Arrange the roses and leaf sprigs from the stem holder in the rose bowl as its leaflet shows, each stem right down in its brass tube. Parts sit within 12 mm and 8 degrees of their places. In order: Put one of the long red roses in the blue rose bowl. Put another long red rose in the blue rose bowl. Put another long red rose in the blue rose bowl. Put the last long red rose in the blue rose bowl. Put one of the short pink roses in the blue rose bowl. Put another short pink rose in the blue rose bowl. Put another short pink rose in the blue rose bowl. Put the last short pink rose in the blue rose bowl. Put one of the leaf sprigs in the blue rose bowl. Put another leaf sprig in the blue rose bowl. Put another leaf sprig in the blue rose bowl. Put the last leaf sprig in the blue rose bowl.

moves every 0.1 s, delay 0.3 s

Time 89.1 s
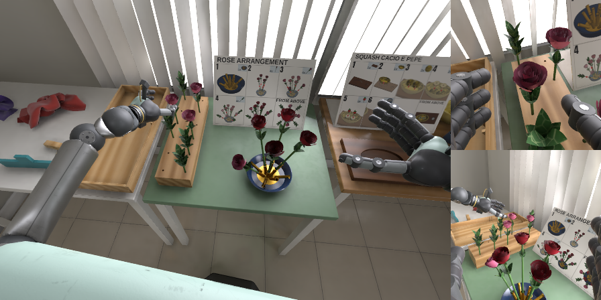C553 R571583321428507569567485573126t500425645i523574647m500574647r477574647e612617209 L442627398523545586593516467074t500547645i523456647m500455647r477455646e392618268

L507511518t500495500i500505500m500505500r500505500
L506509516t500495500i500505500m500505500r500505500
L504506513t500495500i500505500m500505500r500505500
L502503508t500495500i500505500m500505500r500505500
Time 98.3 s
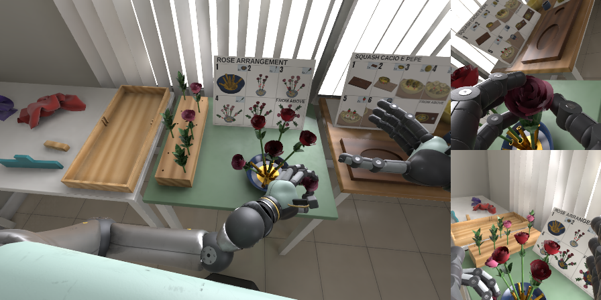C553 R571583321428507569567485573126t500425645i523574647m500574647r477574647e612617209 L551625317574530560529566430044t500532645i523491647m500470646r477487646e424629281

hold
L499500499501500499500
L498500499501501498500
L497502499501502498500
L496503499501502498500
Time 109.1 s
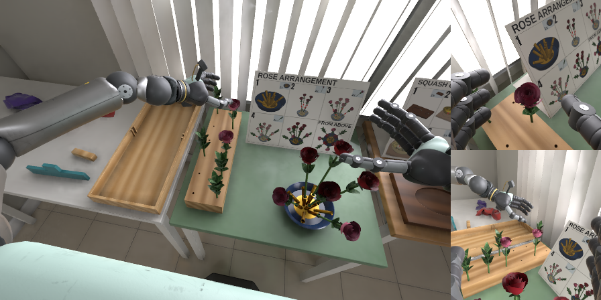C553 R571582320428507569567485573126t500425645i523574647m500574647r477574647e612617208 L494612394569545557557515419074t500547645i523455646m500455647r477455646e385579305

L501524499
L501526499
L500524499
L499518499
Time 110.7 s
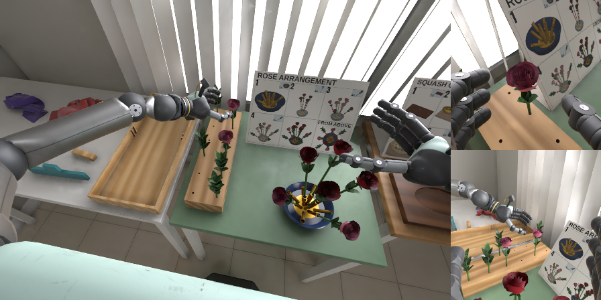C553 R571583320428507569567485573126t500425645i523574647m500574647r477574647e612617209 L494627395569545557557515419074t500547645i523455646m500455647r477455646e387585304

L509508510t500496500i500505500m500505500r500505500
L513510513t500495500i500505500r500505500
L515510514t500495500i500505500m500505500r500505500e519505512
L513509511t500495500i500505500m500505500r500505500
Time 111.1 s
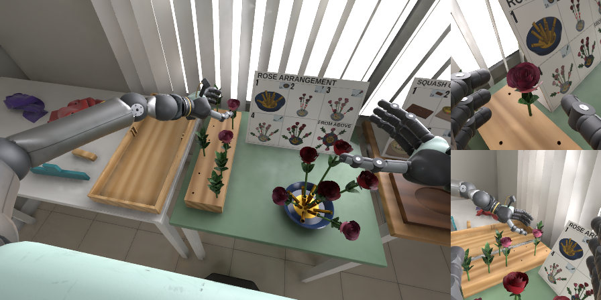C553 R571582320428507569567485573126t500425645i523574647m500574647r477574647e612617209 L496628397569545557557515419071t500546645i523458646m500457647r477458646e390587306

L510506508t500495500i500505500m500505500r500505500
L507504505t500495500i500505500m500505500r500505500
L504501503t500495500i500505500m500505500r500505500
L501500501t500495500i500505500m500505500r500505500
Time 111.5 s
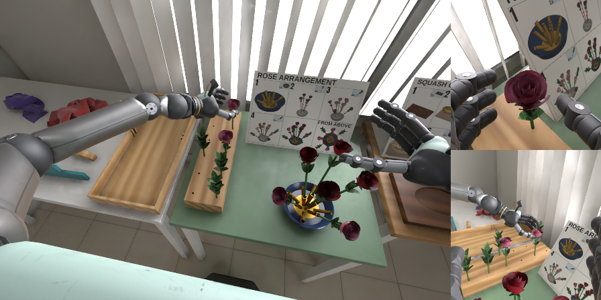C553 R571583320428507569567485573126t500425645i523574647m500574647r477574647e612617209 L501633402569546557557515419061t500541645i523463647m500462647r477463646e396588309

Lt500495500i500505500m500505500r500505500
Lt500495500i500505500m500505500r500505500
Lt500495500i500505500m500506500r500505500
Lt500495500i500505500m500506500r500505500
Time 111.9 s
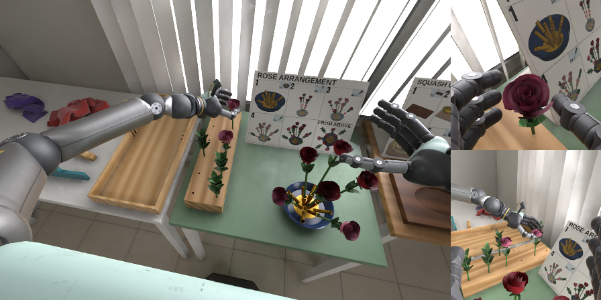C553 R571583320428507569567485573126t500425645i523574647m500574647r477574647e612617209 L503633404569545557557516419049t500535645i523469647m500468647r477469647e399589310

Lt500501500i500505500m500500499r500505500
Lt500501500i500505500m500500499r500505500
Li500505500r500505500
Li500505500r500505500
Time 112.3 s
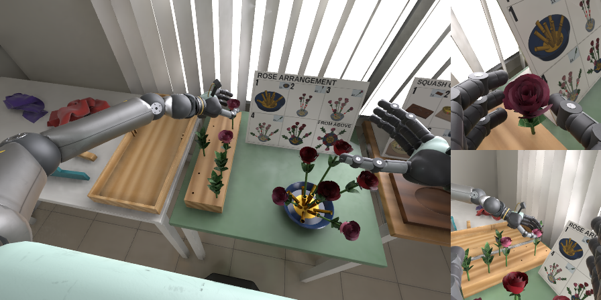C553 R571583320428507569567485573126t500425645i523574647m500574647r477574647e612617209 L503633403569545557557516419045t500533645i523475647m500470647r477475647e399589310

Li500505500r500505500
Li500505500r500505500
Li500505500r500505500
Li500505500r500505500
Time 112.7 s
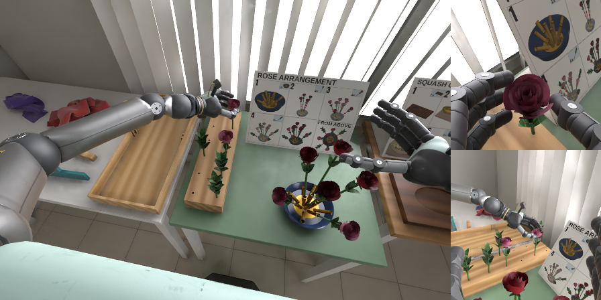C553 R571583320428507569567485573126t500425645i523574647m500574647r477574647e612617209 L503633403569545557557516419046t500534645i523480647m500470647r477480647e399589310

Li500505500r500505500
Li500505500r500505500
Li500505500r500505500
Li500501500r500505500
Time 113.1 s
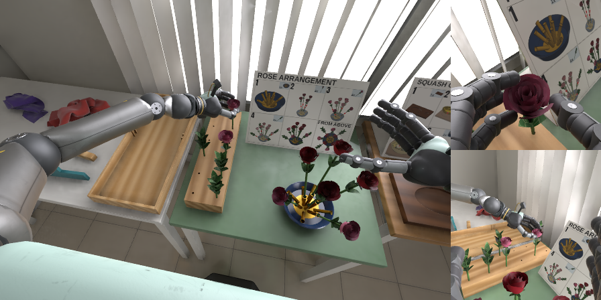C553 R571583320428507569567485573126t500425645i523574647m500574647r477574647e612617209 L503633403569545557557516419046t500534645i523486647m500470647r477486647e399589310

Lr500506499
Li500499499r500506499
Lt500497499i500503499m500501500r500502499
Lt500493499i500505499m500503500r500502499
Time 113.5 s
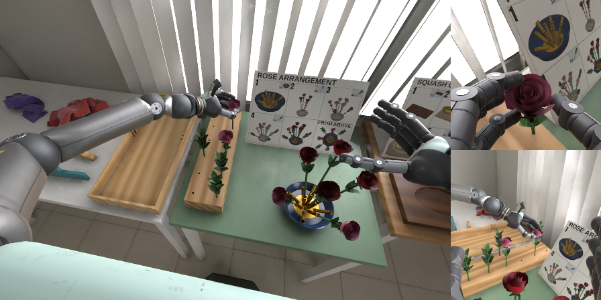C553 R571583320428507569567485573126t500425645i523574647m500574647r477574647e612617209 L503633403569545557557516419047t500535645i523488647m500470646r477490647e399589310

Li500505499r500503498
Lt500493499r500504498
Lr500505498
L500495499
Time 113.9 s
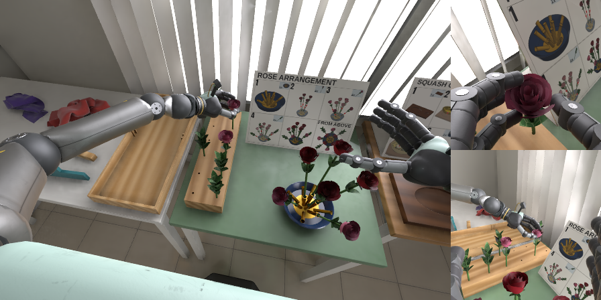C553 R571583320428507569567485573126t500425645i523574647m500574647r477574647e612617209 L503633403568545557557516419045t500534645i523489647m500471646r477490647e399589310

L500490499
L499484499
L499480499
L499476499
L499474499
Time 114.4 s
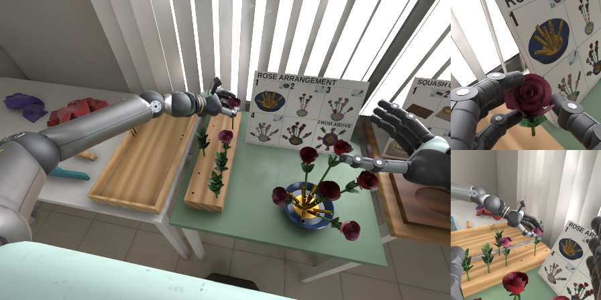C553 R571583320428507569567485573126t500425645i523574647m500574647r477574647e612617209 L503631403569545557557515419044t500534645i523489647m500472647r477491647e398589310

L499473499e497486505
L499474499
L500478499
L500485499
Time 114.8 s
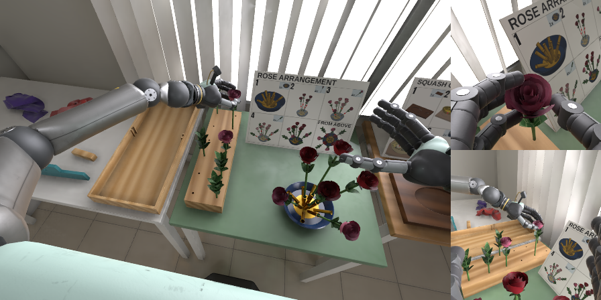C553 R571583320428507569567485573126t500425645i523574647m500574647r477574647e612617209 L503620403569545557557515419044t500534645i523489647m500472647r477491647e397585311

L499492499
L499496500
hold
hold
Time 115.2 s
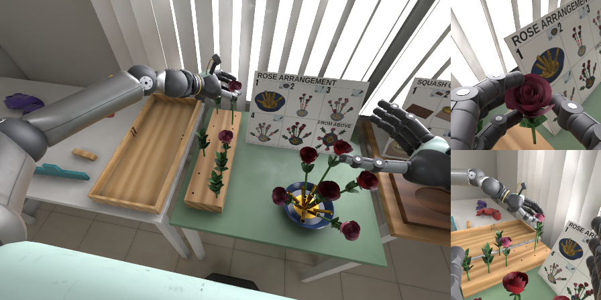C553 R571583320428507569567485573126t500425645i523574647m500574647r477574647e612617209 L503613403569545557557515419044t500534645i523489647m500472647r477491647e396581313

L507498492498502499500
L516496486496504498500
L524498481494505496500
L529501477492506495500
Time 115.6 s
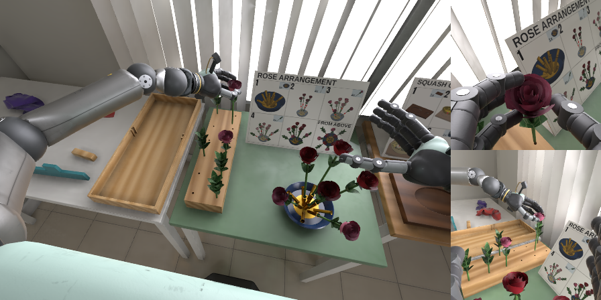C553 R571583320428507569567485573126t500425645i523574647m500574647r477574647e612617209 L503612403569546556557515419044t500534645i523489647m500472647r477491647e396581313

L532506473490506495500e515505507
L534509472490507495500
L535510471490508495500
L535510471489508494500i500505498m500502499r500503499
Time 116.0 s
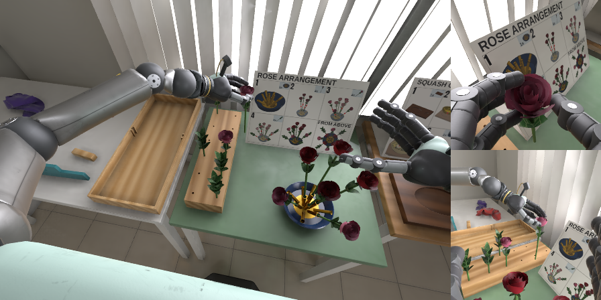C553 R571583320428507569567485573126t500425645i523574647m500574647r477574647e612617209 L517613393577547544549501413044t500534645i523489647m500472647r477491647e401583315

L534509471490507494500
L534509471490507495500e526521500
L534510471490508495500e530527496
L534510472490507494500e532527495
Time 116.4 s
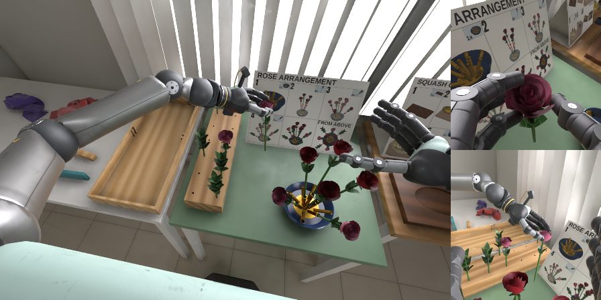C553 R571582320428507569567485573126t500425645i523574647m500574647r477574647e612617209 L533618380585546527538483409044t500534645i523489647m500472646r477491647e409588317

L531509473491506495500e530522495
L528508476492506496500
L522506481493505496500
L516505485495504497500
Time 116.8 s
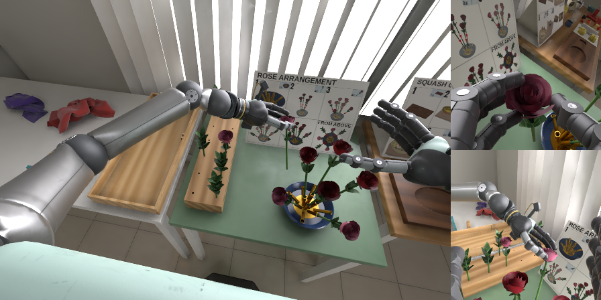C553 R571583320428507569567485573126t500425645i523574647m500574647r477574647e612617209 L548623368590542511527467410044t500534645i523489647m500472646r477491647e422599315

L507502492
hold
hold
L499499499
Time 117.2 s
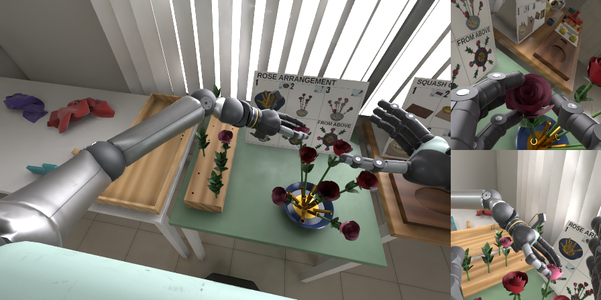C553 R571583320428507569567485573126t500425645i523574647m500574647r477574647e611617209 L556625362592539503520459411044t500534645i523489647m500472646r477491647e428602315

hold
L498501499499500499500
L497503500
L497505501
L499504499
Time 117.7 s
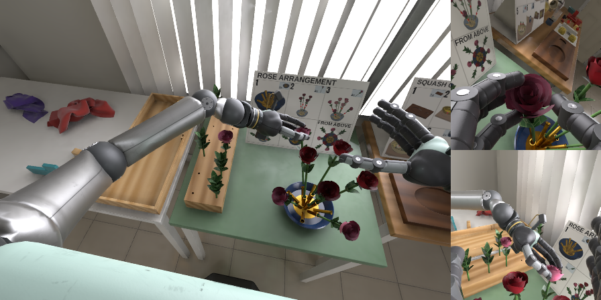C553 R571583320428507569567485573126t500425645i523574647m500574647r477574647e612617209 L556625362592539503520459411044t500534645i523489647m500472646r477491647e428602314

L500504497
L501504496
L501504497
L501503497
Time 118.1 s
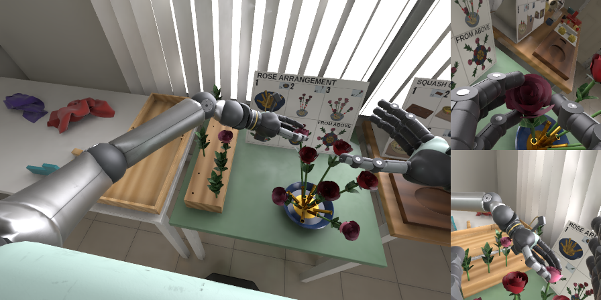C553 R571583320428507569567485573126t500425645i523574647m500574647r477574647e612617209 L555627362592538503520458411044t500534645i523489647m500472646r477491647e428602314

L500503497
L500504496
L500504496
L499504496
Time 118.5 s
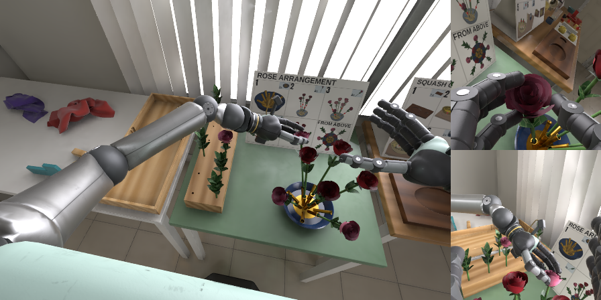C553 R571583320428507569567485573126t500425645i523574647m500574647r477574647e612617209 L556630361592538503520458411044t500534645i523489647m500472646r477491647e429604313

L499504496
L499504496
L500503496
L500503496
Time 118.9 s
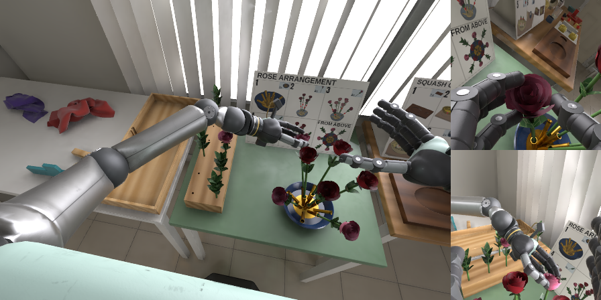C553 R571583320428507569567485573126t500425645i523574647m500574647r477574647e612617209 L557631360592538503520458411044t500534645i523489647m500472646r477491647e429605312

L500504496
L499504496
L499504496
L500504496
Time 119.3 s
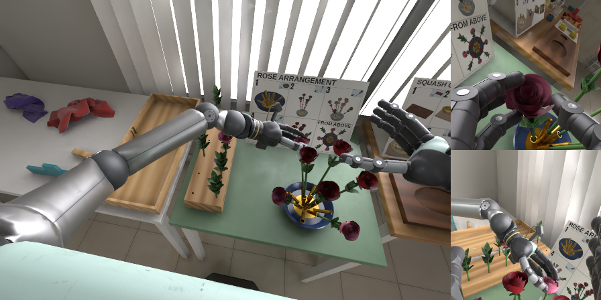C553 R571583320428507569567485573126t500425645i523574647m500574647r477574647e612617209 L557633358592538503520458411044t500534645i523489647m500472646r477491647e429606312

L500504496
L500503496
L500503496
L500503496
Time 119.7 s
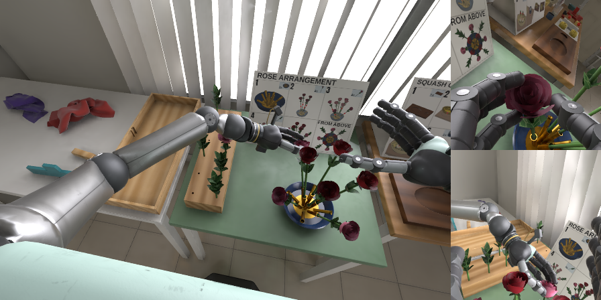C553 R571583320428507569567485573126t500425645i523574647m500574647r477574647e612617209 L557636357592538503520458411044t500534645i523489647m500472646r477491647e429607311

L499504496
L499504496
L500504496
L500503496
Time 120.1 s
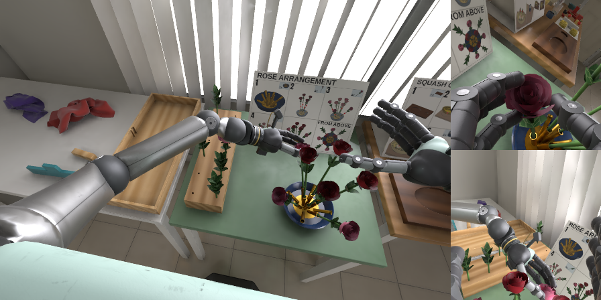C553 R571583320428507569567485573126t500425645i523574647m500574647r477574647e612617209 L558638355592538503520458411044t500534645i523489647m500472646r477491647e429608309

L500503496
L499504496499500500500
L499499499500500500500t500492498i500506497m500502500
L499498500
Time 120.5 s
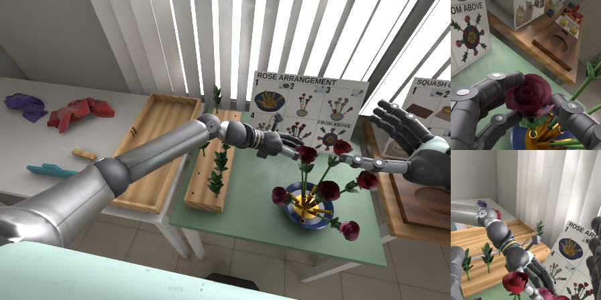C553 R571583320428507569567485573126t500425645i523574647m500574647r477574647e612617209 L558640354592538503520458411044t500534645i523489647m500472646r477491647e429609308

L499499500500500500500
Lt500493499
hold
hold
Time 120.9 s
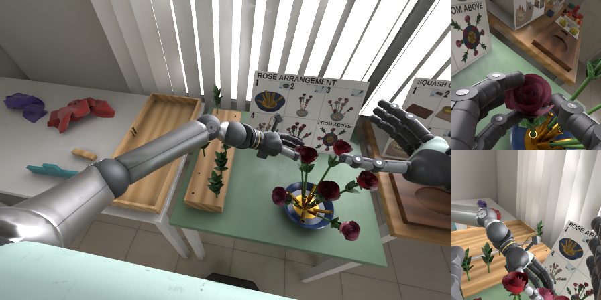C553 R571583320428507569567485573126t500425645i523574647m500574647r477574647e612617209 L558640354592538503520458411044t500533645i523489646m500472646r477491647e429609308

Rt500502500i500498500m500498500r500498500 Lt500496500i500504499r500502500
Rt500506500i500494500m500494500r500494500 Lt500499500i500501500m500501500r500501500
Rt500509500i500491500m500491500r500491500 Lt500500499i500499500m500499500r500499500
Rt500510500i500490500m500490500r500490500 Lt500501500
Rt500510499i500490499m500490499r500490499 Li500499500m500498500r500498500
Rt500508499i500490499m500490499r500490499 Lt500501500i500499500m500498500
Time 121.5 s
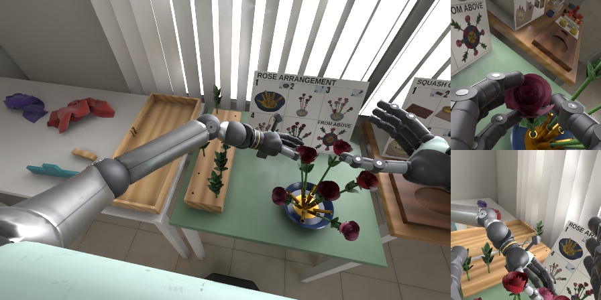C553 R571583320428507569567485573122t500429645i523569647m500569647r477569647e612617209 L558640354592538503520458411045t500534645i523489647m500472646r477491647e429609308

Rt500506500i500490500m500490500r500490500 Lt500504500i500495500m500496500r500495500
Rt500506500i500489500m500489500r500489500 Lt500507500i500487499m500492500r500487499
Rt500507500i500494500m500494500r500494500 Lt500510500i500484499m500490500r500482499
Rt500508500i500495500m500495500r500495500 Lt500512500i500476499m500488500r500478499
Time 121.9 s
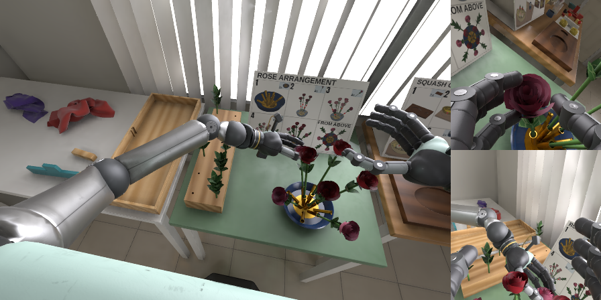C553 R571583320428507569567485573098t500440645i523556646m500556646r477556646e612617209 L558640354592538503520458411048t500535645i523487647m500470646r477489647e429609308

Rt500509500i500496500m500496500r500496500 Lt500512500i500478500m500488500r500478500
Rt500499500i500498500m500498500r500498500 Lt500510500i500484501m500491500r500482500
Rt500508500i500493500m500493500r500493500 Lt500506500m500495500
Rt500500499i500499500m500499500r500499500 Lt500502500m500499500r500495500
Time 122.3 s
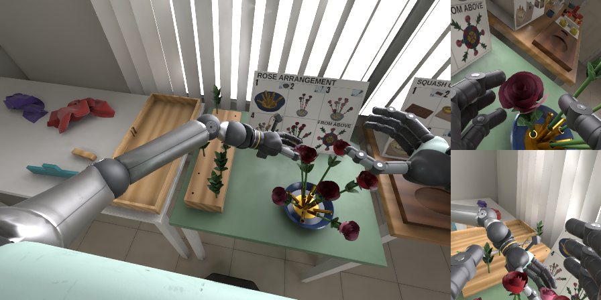C553 R571583320428507569567485573081t500448645i523547646m500547646r477547646e612617209 L558640354592538503520458411073t500547645i523463646m500456647r477466646e429609308

Rt500504499 Lt500499500m500501500
Rt500502500 Lt500498500m500502500
Lt500497500m500503500
Rt500502500 Lt500497500
Lt500497500
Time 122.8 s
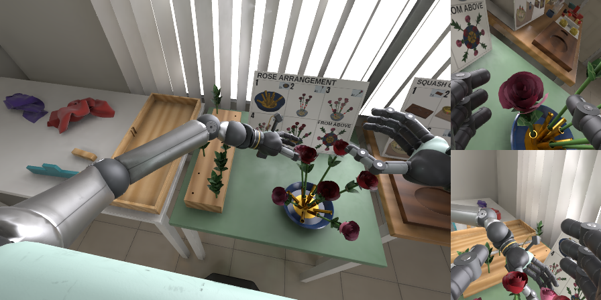C553 R571583320428507569567485573074t500453645i523545646m500545646r477545646e612617209 L558640354592538503520458411078t500550645i523455647m500454647r477455646e429609308

Lt500497500
L498498499t500497500
L497498499
hold
L497499499
R496501501500499499500 L496498499
R489505508499496498500 L492496499
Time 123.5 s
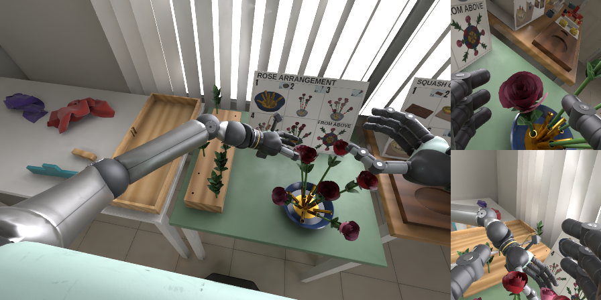C553 R571583320428507569567485573073t500453645i523545646m500545646r477545646e612617209 L557640354592538503520458411075t500547645i523455647m500455647r477455646e429609308

R481509515498493496500 L486493499
R474513522498491494500 L477491499
R468516526498490494500 L469486500501500501500
R464518529498488493500 L463479504504500504500
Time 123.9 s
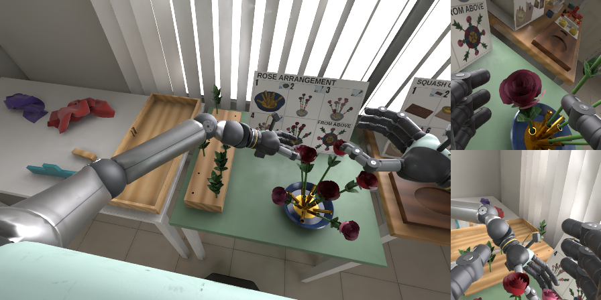C553 R567585324424510564562484577073t500453645i523545646m500545646r477545646e614616214 L554638354592538503520458411074t500547645i523455647m500455647r477455646e426609308

R464519531497487493500 L462474507506501506500
R464519533497487492500 L460471512507501506500e471475508
R463519532498487492500 L458471515507501506500e471473507
R463520531498486493500e491482560 L456472518507501505500e473473505
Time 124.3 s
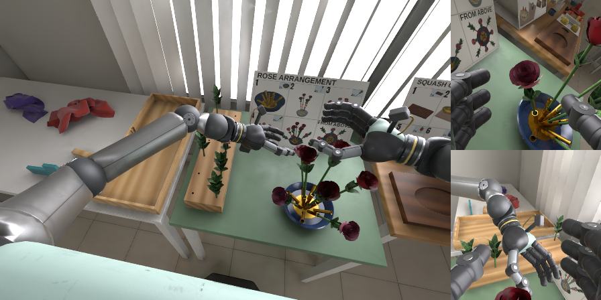C553 R554592335416519551548482586074t500453645i523545646m500545646r477545646e619612228 L542631355591542505522463410074t500547645i523455647m500455647r477455646e417607307

R463521530497486493500e492475558 L455474518506501505500
R464524528498487492500e489473555 L453478517506501505500
R465527525498488493500e482475552 L452480516506501505500
R465530523498488493500e477474549 L451482515506501505500
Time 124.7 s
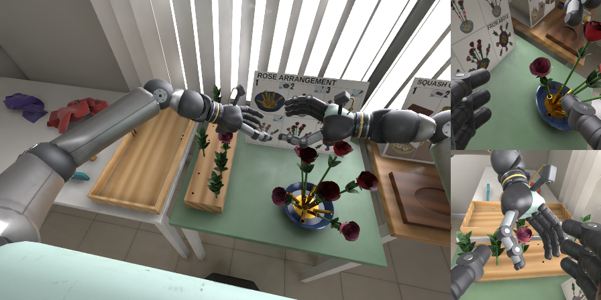C553 R537603350409531529524482595074t500453645i523545646m500545646r477545646e616603260 L521618363587549509524475406074t500547645i523455647m500455647r477455646e401593309

R466531520499489494500e471478546 L450484514506501504500
R470531515499490494500e470480540 L450485514505501504500
R475527511499492495500e473480533 L451485514505501504500
R481521508500494496500e475483526 L451485514505501503500
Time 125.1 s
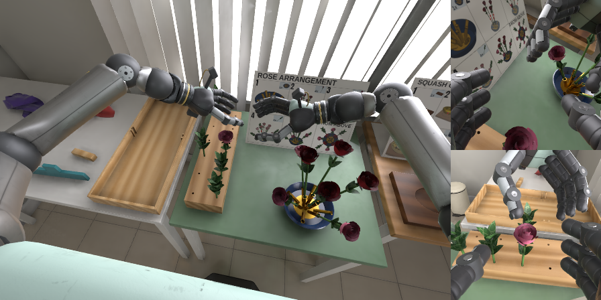C553 R523615360409539513506483598074t500453645i523545646m500545646r477545646e610595277 L502611370583554513525485404074t500547645i523455647m500455647r477455646e392585307

R487515505500496497500e479489518 L452485512505501503500
L456487510504501503500
L463488510503501503500
R502499498 L472490508503501502500
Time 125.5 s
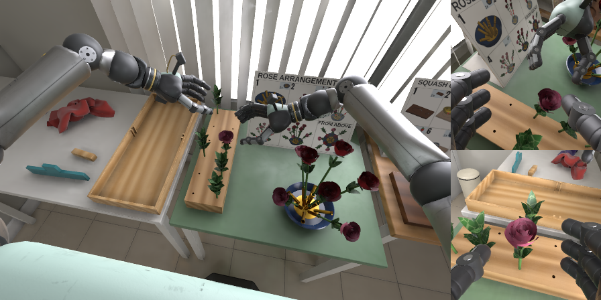C553 R513627365411545501493485599074t500453645i523545646m500545646r477545646e597586292 L477605377580557516524494403074t500547645i523455647m500455647r477455646e381575301

L481493504
L491497501501500501500
L498499499
hold
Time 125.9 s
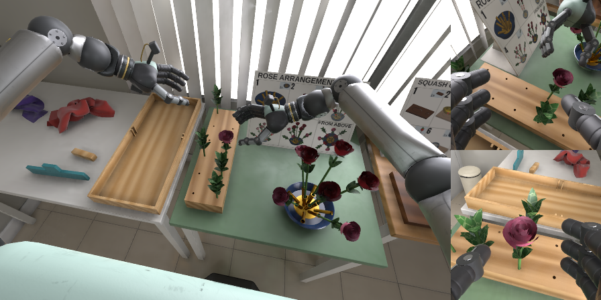C553 R512627365411546501493485599074t500453645i523545646m500545646r477545646e596586292 L464600381579558518523499403074t500547645i523455647m500455647r477455646e377570299

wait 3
R500498497 L502499498
L503499498
hold
hold
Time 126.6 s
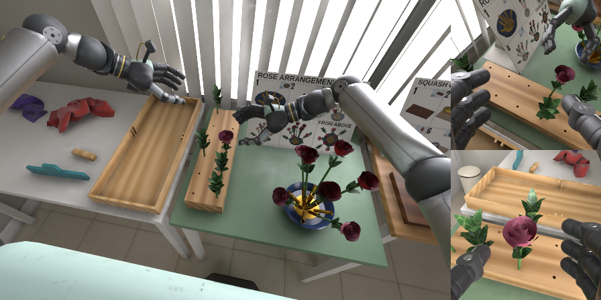C553 R512627365411546501493485599074t500453645i523545646m500545646r477545646e597587292 L463600381579559518523499403074t500547645i523455647m500455647r477455646e377570299

hold
R495504496t500503500i500497500m500497500r500497500
R489509493t500505500i500495500m500495500r500495500
R484512493i500495500m500495500r500495500
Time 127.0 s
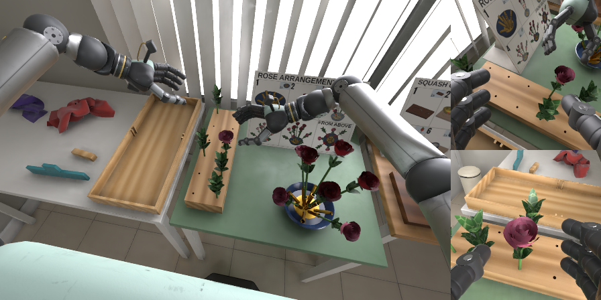C553 R512627365411546501493485599074t500453645i523545646m500545646r477545646e597587292 L464600381579559518523499403074t500547645i523455647m500455647r477455646e377570299

R484511496t500505500i500495500m500495500r500495500
R485509497t500505500i500495500m500495500r500495500
R487506498t500505500i500495500m500495500r500495500
R492503498t500505500i500495500m500495500r500495500
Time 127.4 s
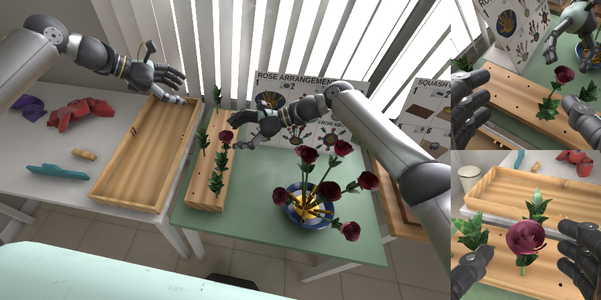C553 R506632363411546501493485599064t500458645i523540646m500540646r477540646e594590292 L464600381579559518523499403074t500547645i523455647m500455647r477455646e377570300

R496501499t500505500i500495500m500495500r500495500
R498500499t500505500i500495500m500495500r500495500
Rt500505500i500495500m500495500r500495500
R501499498t500505500i500495500m500495500r500495500
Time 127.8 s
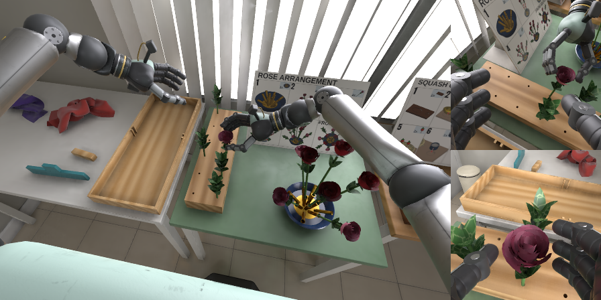C553 R502634363411546501493485599055t500462645i523535647m500535647r477535647e592592292 L464601381579559518523499403074t500547645i523455647m500455647r477455646e377570299

Rt500505500i500495500m500501500r500495500
Rt500505500i500495500m500501500r500495500
Rt500505500i500495500r500495500
Rt500499500i500495500r500495500
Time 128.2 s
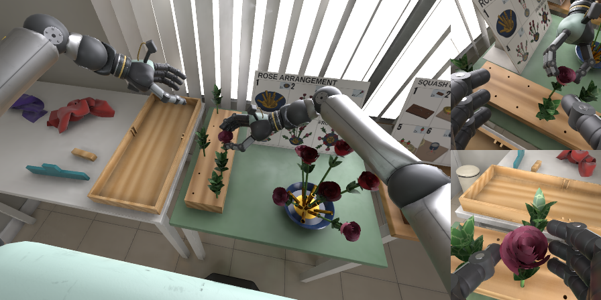C553 R502634363411546501493485599046t500468645i523529647m500531647r477529647e591592292 L464600381579559518523499403074t500547645i523455647m500455647r477455646e377570299

Rt500499500i500495500r500495500
Ri500495500r500495500
Ri500495500r500495500
Ri500495500r500495500
